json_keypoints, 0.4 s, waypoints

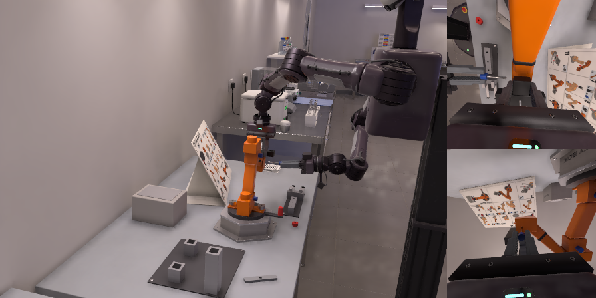R 429 -97 990, 99 9 -14, -9 100 0, 15. L 529 -92 1028, 1 -5 -100, 100 9 0, 35. Base. Camera 98 1473 1525, 34 -90 -29, -93 -36 4
{"right": {"points": [310.3, -108.0, 1006.8, 430.3, -114.5, 990.2, 427.2, -80.1, 990.2]}, "left": {"points": [528.2, -85.9, 1147.8, 556.6, -89.1, 1028.0, 501.6, -94.3, 1027.9]}, "base": [0.0, 0.0, 0.000]}

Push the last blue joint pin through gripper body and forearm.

{"right": {"points": [310.2, -107.4, 1006.7, 429.5, -106.6, 990.1, 427.6, -86.7, 990.1]}, "left": {"points": [528.7, -84.9, 1151.8, 539.0, -90.8, 1031.9, 519.1, -92.6, 1032.0]}, "base": [-0.3, 0.0, 0.000]}
